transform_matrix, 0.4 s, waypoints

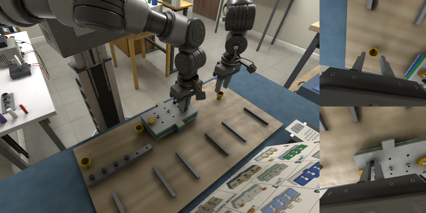R 517 77 70, 0 0 -100, -14 -99 0, 12. L 549 291 72, 0 0 -100, -13 -99 0, 42. Camera 799 -312 554, -52 48 -71, 68 73 -1
right matrix: 0.990 -0.140 0.000 0.517 -0.140 -0.990 -0.001 0.077 0.000 0.001 -1.000 0.070; gripper: 0.012
left matrix: 0.992 -0.128 -0.003 0.549 -0.128 -0.992 0.003 0.291 -0.004 -0.003 -1.000 0.072; gripper: 0.042

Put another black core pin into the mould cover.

right matrix: 0.990 -0.143 0.003 0.517 -0.143 -0.990 0.000 0.077 0.003 0.000 -1.000 0.070; gripper: 0.023
left matrix: 0.990 -0.139 -0.003 0.548 -0.139 -0.990 0.003 0.291 -0.003 -0.002 -1.000 0.072
